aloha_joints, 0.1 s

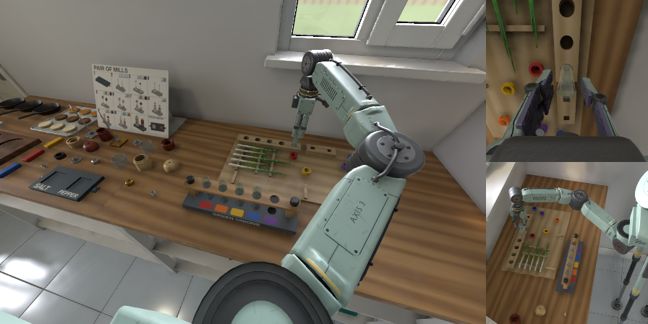R joints 37 102 -82 63 97 -103 -63, 855 -56 104, 0 0 -100, 100 0 0, 44. Torso joints 618. Base. Camera 235 20 500, 68 18 -71, 25 -97 0
[0.647, 1.784, -1.431, 1.092, 1.695, -1.793, -1.102, 0.37, 0.618, 0.000, 0.000, 0.000]

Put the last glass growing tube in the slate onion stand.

[0.647, 1.783, -1.427, 1.086, 1.700, -1.795, -1.106, 0.16, 0.618, 0.000, 0.000, 0.000]
